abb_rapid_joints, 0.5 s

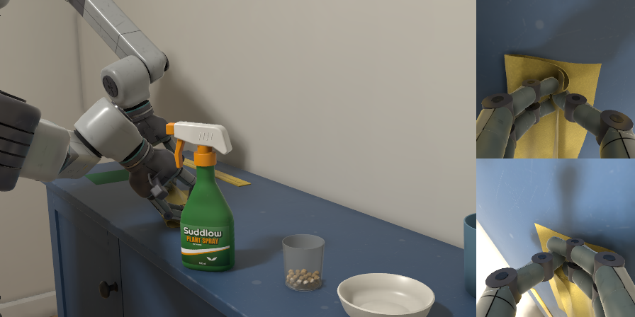R joints 76 -12 -109 88 26 -59 -82, 438 335 830, 46 49 -74, -74 -25 -62, 0, tips 0 2 142, 12 0 144, -12 2 146. L joints 30 116 -59 127 -114 37 67, 335 509 832, 30 17 -94, 81 47 34, 0, tips 0 6 144, 12 -5 146, -12 -5 146. Torso joints 235. Camera 762 -748 1191, -21 95 -23, 98 21 -2
T_ROB_R: MoveAbsJ [75.9,-11.9,-109.0,87.5,26.2,-58.6,-82.3], vmax, fine, tool0;
T_ROB_R: g_MoveTo 0.0;
T_ROB_R: Set_thumb [0.0,1.8,142.1];
T_ROB_R: Set_index [11.5,-0.3,144.1];
T_ROB_R: Set_middle [-11.5,1.8,145.7];
T_ROB_L: MoveAbsJ [30.4,116.4,-59.4,127.1,-113.8,37.2,66.9], vmax, fine, tool0;
T_ROB_L: g_MoveTo 0.0;
T_ROB_L: Set_thumb [0.0,5.5,144.0];
T_ROB_L: Set_index [11.5,-4.9,146.0];
T_ROB_L: Set_middle [-11.5,-5.0,145.9];
Set_torso [235.5];

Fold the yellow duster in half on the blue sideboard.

T_ROB_R: MoveAbsJ [76.4,-12.7,-108.5,85.0,27.5,-57.6,-83.7], vmax, fine, tool0;
T_ROB_R: g_MoveTo 27.0;
T_ROB_R: Set_thumb [0.0,-21.8,145.3];
T_ROB_R: Set_index [11.5,19.8,146.7];
T_ROB_R: Set_middle [-11.5,21.5,146.3];
T_ROB_L: MoveAbsJ [29.9,115.0,-57.9,123.8,-110.6,38.0,63.2], vmax, fine, tool0;
T_ROB_L: g_MoveTo 25.7;
T_ROB_L: Set_thumb [0.0,21.5,145.2];
T_ROB_L: Set_index [11.5,-20.5,146.0];
T_ROB_L: Set_middle [-11.5,-20.6,146.1];
